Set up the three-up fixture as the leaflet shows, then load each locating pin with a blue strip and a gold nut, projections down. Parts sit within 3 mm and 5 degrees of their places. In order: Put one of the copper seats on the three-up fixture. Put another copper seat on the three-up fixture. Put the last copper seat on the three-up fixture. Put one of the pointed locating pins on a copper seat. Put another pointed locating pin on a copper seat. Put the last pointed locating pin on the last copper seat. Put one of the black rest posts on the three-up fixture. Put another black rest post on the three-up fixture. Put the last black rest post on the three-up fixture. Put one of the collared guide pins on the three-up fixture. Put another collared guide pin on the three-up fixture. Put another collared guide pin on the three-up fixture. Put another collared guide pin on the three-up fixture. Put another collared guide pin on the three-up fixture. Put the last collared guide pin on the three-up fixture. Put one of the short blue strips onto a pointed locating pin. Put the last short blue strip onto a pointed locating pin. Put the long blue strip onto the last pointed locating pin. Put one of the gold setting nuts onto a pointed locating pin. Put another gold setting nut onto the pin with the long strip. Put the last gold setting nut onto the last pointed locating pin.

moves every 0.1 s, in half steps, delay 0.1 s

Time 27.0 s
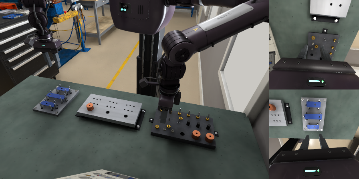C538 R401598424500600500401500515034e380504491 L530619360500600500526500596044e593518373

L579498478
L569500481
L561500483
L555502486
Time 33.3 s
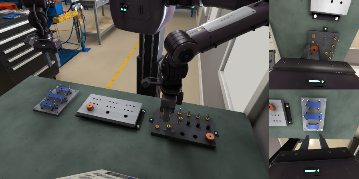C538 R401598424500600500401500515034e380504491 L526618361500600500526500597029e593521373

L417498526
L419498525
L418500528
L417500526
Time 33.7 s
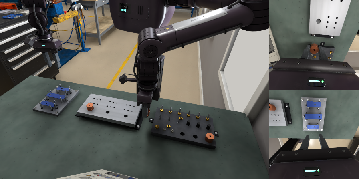C538 R401598424500600500401500515034e380505491 L507618367500600500526500597029e575521365

L417498526e409502483
L420496524
L428494523
L437494522
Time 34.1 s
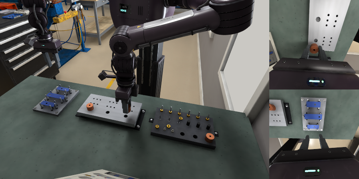C538 R401598424500600500401500515034e380505491 L488618372500600500526500597029e556522361

L445496521e437492503
L454498519e437480505
L461500515
L466506513
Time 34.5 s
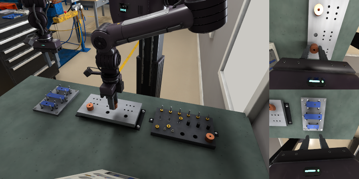C538 R401598424500600500401500515034e380504491 L475618377500600500526500597029e542521362

L474512511
L483514506
L491516504
L497514504
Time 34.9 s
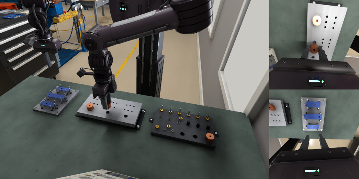C538 R401598424500600500401500515034e380504491 L469621379500600500526500596029e535523363

L501508502
L503502501
hold
L503498501
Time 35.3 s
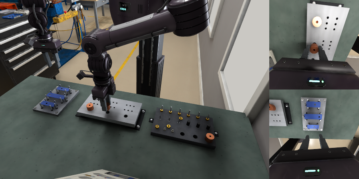C538 R401598424500600500401500515034e380504491 L468623379500600500526500597029e534524364

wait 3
L504498500
hold
L504498500
hold
hold
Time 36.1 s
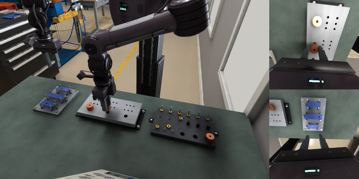C538 R401598424500600500401500515034e380504491 L468623379500600500526500597029e534524364

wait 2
L502500504
L502502504
L502502504
L504504503
L505508502
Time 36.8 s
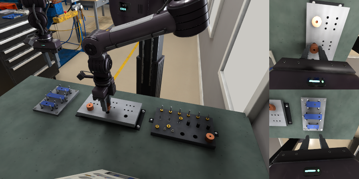C538 R401598424500600500401500515034e380504491 L468624380500600500526500596029e534525364

L503508501
L503508501
L503508501
L503506501
